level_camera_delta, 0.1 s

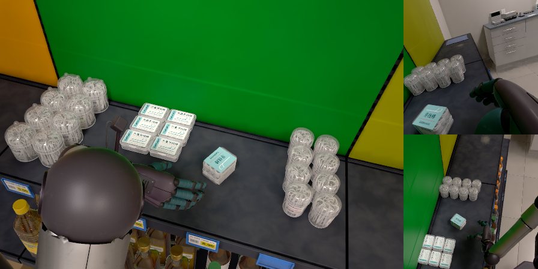R -9 642 478, 54 60 58, 76 -7 -64, 90, tips 15 -6 125, 21 99 126, 4 99 126, -12 100 122, -28 99 105. Camera 728, 4 72 69, 100 -5 0

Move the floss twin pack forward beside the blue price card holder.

R546522538500497500501t500500500m500500500r500500500
